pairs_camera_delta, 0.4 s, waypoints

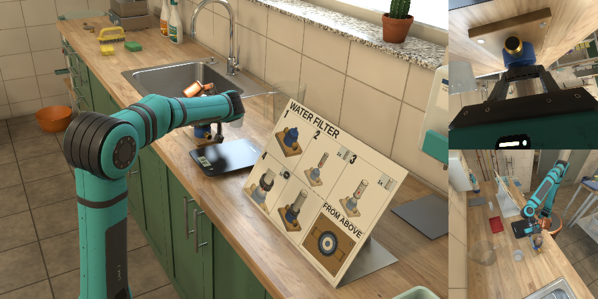R -78 -98 1586, -41 14 90, -87 24 -44, 58. Base. Camera 771, 0 -87 -50

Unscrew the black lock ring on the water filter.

position x=+0 y=-1 z=-2 rotation rx=+0.5 ry=-15.3 rz=-8.8 grip=-10 | base forward=+0 left=+0 turn_left=+0.0
